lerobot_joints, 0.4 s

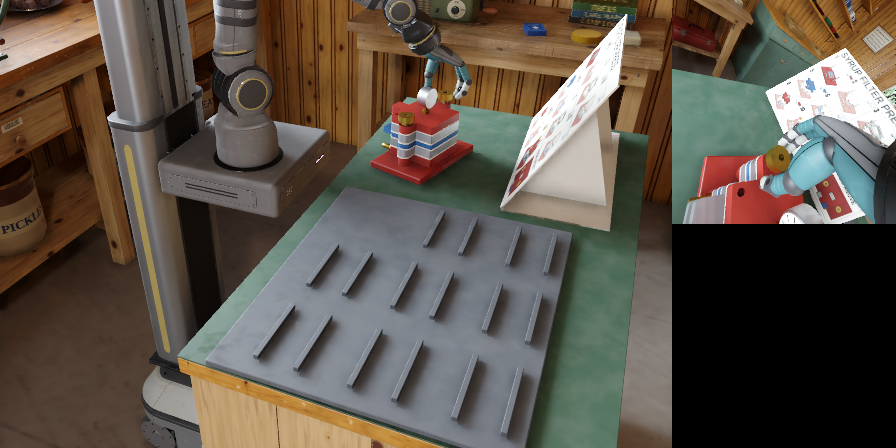R joints -51 -5 -30 119 7 30 -15, 436 171 127, -1 -1 -100, 86 50 -1, 44, tips 13 11 105, 18 67 105, 3 67 105. Torso joints 490. Base. Camera 728 -1112 657, -32 77 -55, 92 38 -1
{"j1.pos": -50.7, "j2.pos": -4.8, "j3.pos": -29.5, "j4.pos": 118.6, "j5.pos": 7.0, "j6.pos": 30.0, "j7.pos": -14.7, "grip.pos": 54, "thumb_x.pos": 12.8, "thumb_y.pos": 11.1, "thumb_z.pos": 104.7, "index_x.pos": 17.8, "index_y.pos": 67.3, "index_z.pos": 105.3, "middle_x.pos": 3.1, "middle_y.pos": 67.2, "middle_z.pos": 104.9, "t1.pos": 489.7, "forward.pos": 0.0, "left.pos": 0.0, "turn_left.pos": 0.0}

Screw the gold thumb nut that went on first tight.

{"j1.pos": -45.4, "j2.pos": -1.5, "j3.pos": -11.8, "j4.pos": 115.7, "j5.pos": -37.8, "j6.pos": 44.2, "j7.pos": 67.3, "grip.pos": 55, "thumb_x.pos": 12.8, "thumb_y.pos": 10.6, "thumb_z.pos": 104.6, "index_x.pos": 17.8, "index_y.pos": 67.5, "index_z.pos": 105.3, "middle_x.pos": 3.1, "middle_y.pos": 66.9, "middle_z.pos": 104.8, "t1.pos": 489.7, "forward.pos": 0.0, "left.pos": 0.0, "turn_left.pos": 0.0}
